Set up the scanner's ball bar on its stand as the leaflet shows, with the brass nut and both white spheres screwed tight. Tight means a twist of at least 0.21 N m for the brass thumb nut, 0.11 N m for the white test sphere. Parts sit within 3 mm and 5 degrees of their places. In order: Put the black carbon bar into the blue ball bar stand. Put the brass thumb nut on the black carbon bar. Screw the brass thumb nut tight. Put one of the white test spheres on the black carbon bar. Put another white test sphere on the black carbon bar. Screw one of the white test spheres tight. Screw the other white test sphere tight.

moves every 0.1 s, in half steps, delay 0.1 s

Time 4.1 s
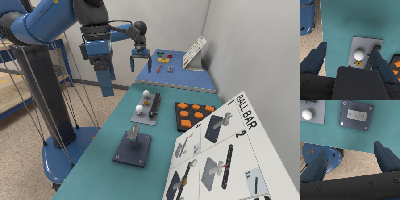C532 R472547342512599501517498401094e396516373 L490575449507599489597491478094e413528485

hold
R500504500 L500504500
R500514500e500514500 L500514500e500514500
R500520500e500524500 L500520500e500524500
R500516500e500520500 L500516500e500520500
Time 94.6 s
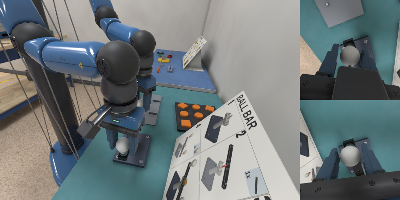C532 R485577311499600500400499509047e418520354 L494577360500600500587500451047e451506427

R500500500499384498500 L500498500500384500500
R500498500499390498492 L500498500500390500485
R498498501500432500500 L500498500500432500500
R500498500500478500492 L501500502500476500500
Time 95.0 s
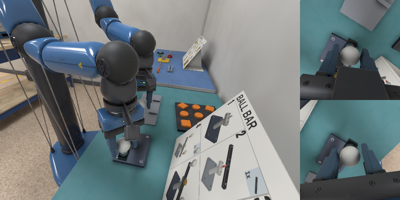C532 R485577311500600500426500433045e418520355 L494577360500600500595500531047e451506427

R500500500500496500493
hold
R500500500
hold
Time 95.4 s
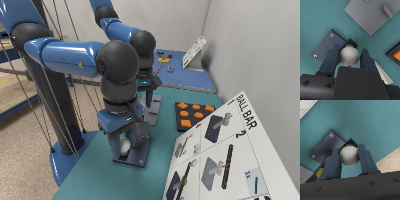C532 R485577311500600500429500430037e418520355 L494577360500600500594500535039e451506427

R500500500500500500494
hold
L500498500500500500494
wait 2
R500500500500550500500 L500498500499550498500
R500500500500600500500 L500498500499600498500
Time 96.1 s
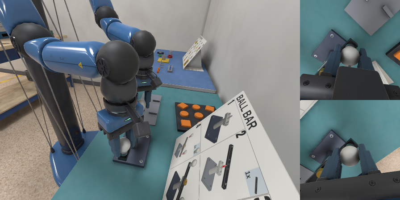C532 R485577311500600500419500442037e418520355 L494577360500600500598500520037e451507427

R500500500500616500500 L500498500500616500500
R500500500500618500500 L500500500500618500500
R500500500500618500500 L499500498500618500500
R500500500500618500500 L499500498500618500500
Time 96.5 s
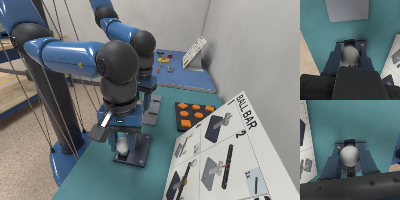C532 R485577311500600500404500527037e418520354 L494577360500600500577500437037e451506427

R500500500500618500500 L498500501500618500500
R500500500500618500500 L498500501500618500500
R500500500500618500500 L498498501500618500500
R500500500500618500500 L498498501500618500500
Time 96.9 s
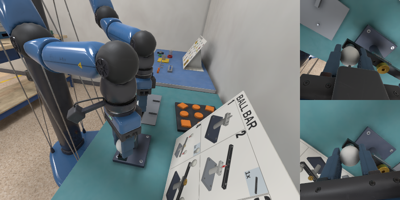C532 R485577311500600500461500592037e418521355 L494577360500600500498500400037e451506427

R500500500500616500500 L498498501500616500500
R500500500500616500500 L498498501500616500500
R500500500500618500500 L498498501500618500500
R500500500500618500500 L498498501500618500500
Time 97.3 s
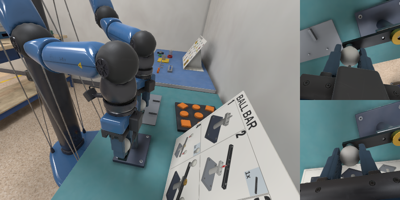C532 R485577311500600500548500588037e418521355 L494577360500600500421500439037e451506427

R500500500500618500500 L498498501500618500500
R500500500500618500500 L498498501500618500500
R500500500500616500500 L498498501500618500500
R500500500500616500500 L498498501500618500500
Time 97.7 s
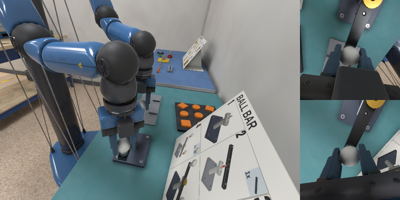C532 R485577311500600500598500518037e418521355 L494577360500600500403500524037e451506427

R500500500500618500500 L498498501500616500500
R500500500500618500500 L501498502500616500500
R500500500500618500500 L501498502500618500500
R500500500500618500500 L500500500500618500500
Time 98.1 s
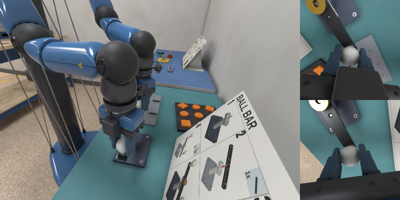C532 R485577311500600500575500434037e418521355 L494577360500600500458500591037e451506427

R500500500500618500500 L500500500500618500500
R500500500500618500500 L500500500500618500500
R500500500500618500500 L500500500500618500500
R500500500500608500510 L500500500500610500510
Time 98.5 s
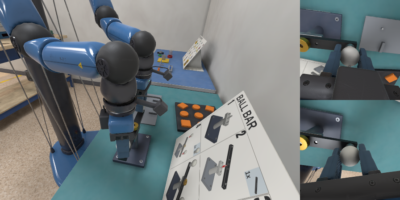C532 R485577311500600500495500400037e418520355 L494577360500600500545500589037e451506427

R500500500500568500500 L500498500500568500500
hold
L500500500
L500500500500500500500
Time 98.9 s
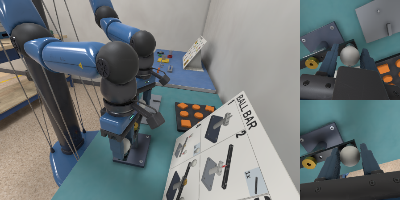C532 R485577311500600500465500406047e418520355 L494577360500600500570500572047e451506427

R500500500500500500500
hold
R498498501
hold
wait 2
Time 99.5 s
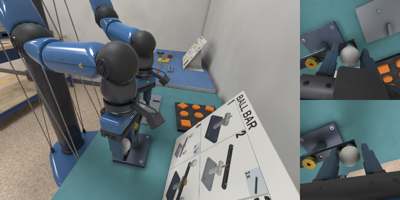C532 R485577311500600500465500406047e418521355 L494577360500600500570500572047e451506427

R500500500500450500500 L500500500500450500500
R500500500500400500500 L500500500500400500500
R500498500500386500500 L498500501500386500500
R500498500500384500500 L499500503500384500500
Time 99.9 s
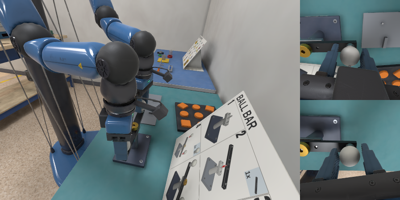C532 R485577311500600500524500403047e418520355 L494577360500600500518500598047e451506427

R501500502500384500500 L501500502500384500500
R501500502500384500500 L500498500500384500500
R498500501500382500500 L500498500500384500500
R498498501500382500500 L498500501500382500500
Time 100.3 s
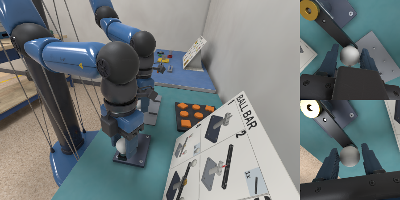C532 R485577311500600500591500457047e418521355 L494577360500600500435500576047e451506427

R500498500500384500500 L498500501500382500500
R500500500500384500500 L500500500501384502500
R500500500500384500500 L500500500501384502500
R500500500500384500500 L500498500500384500500
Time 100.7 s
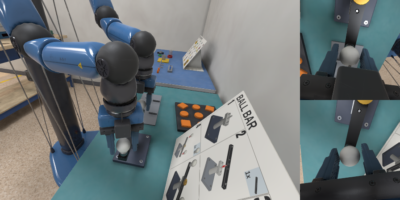C532 R485577311500600500590500544047e418521355 L494577360499600500400499497047e451506426

R500498500500384500500 L500498500500384500500
R498498501500392500492 L500500500500392500492
R498498501500432500500 L500500500500432500500
R500500500501476502492 L498498501500476500492
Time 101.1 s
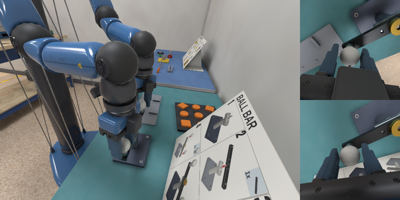C532 R485577311500600500538500593047e418521355 L494577360500600500428500431047e451506427

hold
L500500500500500500492
R499500503500500500492
hold
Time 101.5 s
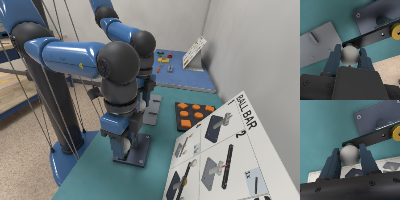C532 R485577311500600500536500593037e418520354 L494577360500600500429500429037e451506427

hold
L500500500500502500492
R498500501500500500492
L500500500500500500500
hold
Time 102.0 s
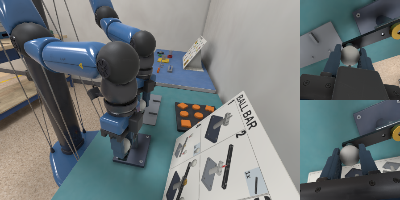C532 R485577311500600500536500593037e418520354 L494577360500600500429500430037e451506427

hold
R498500501500550500500 L500500500500550500500
R498500501500600500500 L500500500500598500500
R498500501500616500500 L500500500500614500500
R499500503500618500500 L500500500500616500500
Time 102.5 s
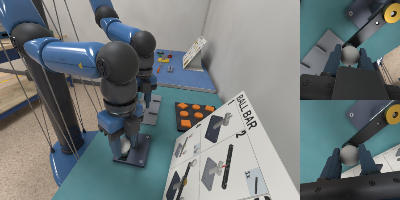C532 R485577311500600500582500558037e418520354 L494577360500600500402500481037e451506427

R499500503500618500500 L500500500500618500500
R499500503500618500500 L500500500500618500500
R501500502500618500500 L500500500500616500500
R501500502500618500500 L498500501500616500500
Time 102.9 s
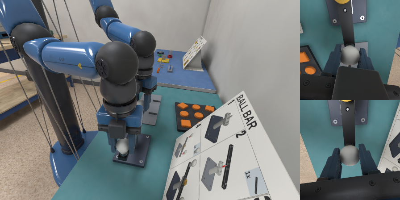C532 R485577311500600500596500472037e418520355 L494577360500600500424500565037e451506426

R501500502500618500500 L498500501500616500500
R501500502500620500500 L498500501500618500500
R501500502500622500500 L498500501500620500500
R500500500497620499500 L500500500500620500500
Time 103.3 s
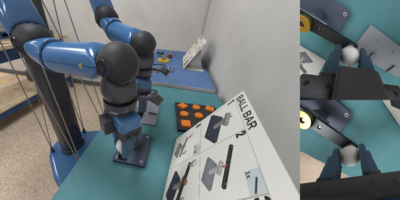C532 R485577311500600500539500408038e418521355 L494577360500600501501499600037e451506426

R500500500498620501500 L500500500500620500500
R500500500500612500500 L498500501498612501500
R500500500499572498500 L498500501498572501500
L500500500500528500500
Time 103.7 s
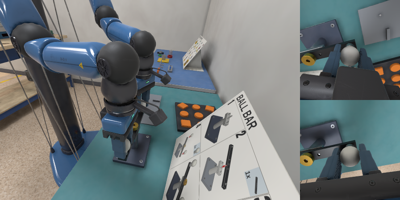C532 R485577311500600499468500405038e418521355 L494577360500600500567500574037e451506427

L500500500
hold
R498500501501504502519 L500500500500504500519
hold
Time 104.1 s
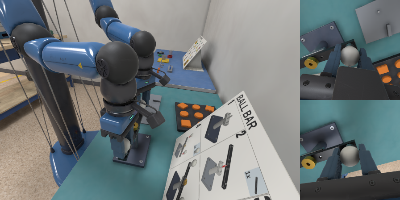C532 R485577311500600500467500406037e418521355 L494577360500600500569500573037e451506426

hold
R500498500
hold
hold
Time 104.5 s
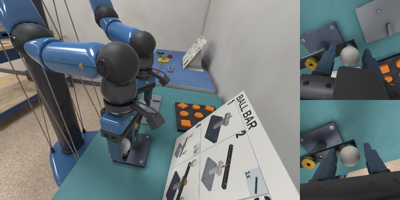C532 R485577311500600500465500406056e418520355 L494577360500600500570500572056e451506426

R500498500 L500498500
R500486500 L500486500
R500470500499500498500 L499468503499500498538
R498444501 L497442505497498499500
R493428498496500495538 L496426508495498497500
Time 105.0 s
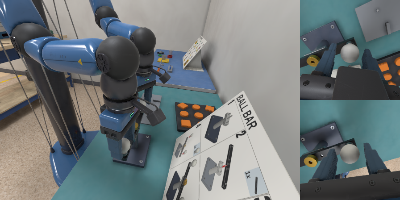C532 R485572311500600500465500406056e418521355 L494572360501600500570500572056e450508428

R487442492487498485500 L491442518484494490500
R479468488480496477500 L483468531476492483500
R472478486477496474500 L479482538470490478500
R467482483471496467500 L476484543463486476500
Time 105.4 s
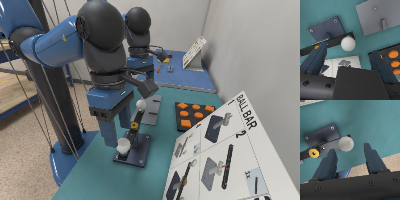C532 R482562309513598489467494406060e409526360 L492561365510598486567504575094e441521442

R464484480467496462500 L472486549456486474500
R462484479464496461500 L471484553452486473500
R462482479464496461500 L473482553452486475500
R464484480467496462500 L475482546457488478500
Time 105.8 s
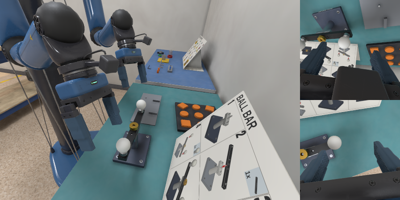C532 R474558305539585465466479409094e388533373 L487557376530585456560519578094e424533468

R471486482471498467500 L479486538462490481500
R479490488478500478500 L486490528473494488500
R489494491488500487500 L492494515483498493500
R496500495 L497500505492498496500
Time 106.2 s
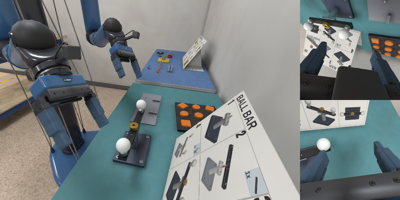C532 R468554302555567451461469413094e377534381 L482554384542568440559531575094e414534484

R499502498497500499500
hold
R500500500
hold
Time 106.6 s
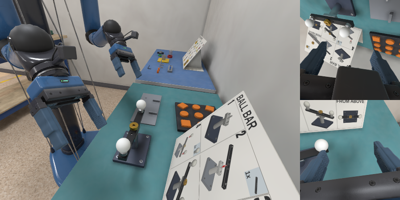C532 R468555301556566450461468414094e376534382 L483554384543566439558532575094e413534484

hold
hold
hold
hold
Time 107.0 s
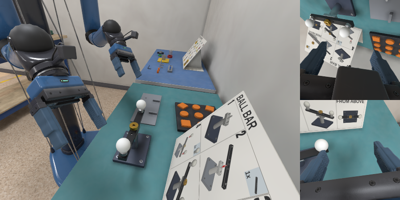C532 R468555301556566450461468414094e376534382 L482554384543566439558532575094e413534484

hold
hold
hold
hold
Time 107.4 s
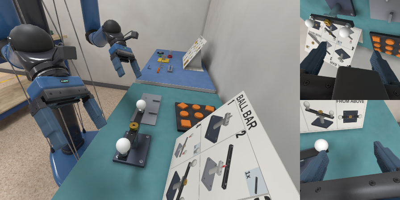C532 R468555301556566450461468414094e376534382 L482554384543566439558532575094e413534484

hold
hold
hold
hold
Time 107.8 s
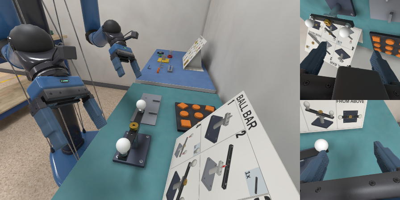C532 R468555301556566450461468414094e376534382 L482554384543566439558532575094e413534484

done
